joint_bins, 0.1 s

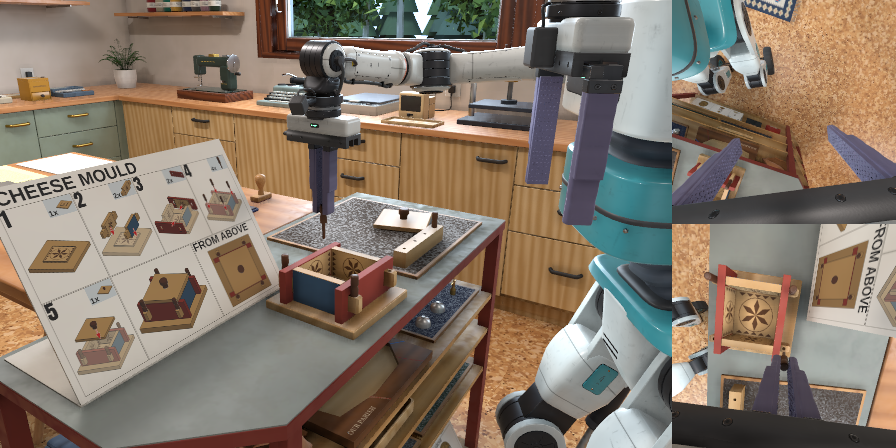R joints 83 22 -78 75 -99 97 -8, 543 -118 153, 0 0 -100, 86 -50 0, 11. L joints 113 72 -77 137 -58 108 -110, 262 271 305, 0 0 -100, 0 100 0, 128. Torso joints 339. Base. Camera 446 824 462, 7 -94 -34, -100 -8 0

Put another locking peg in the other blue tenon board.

127 128 128 128 128 127 128 1 128 128 128 128 128 128 128 255 128 128 128 128
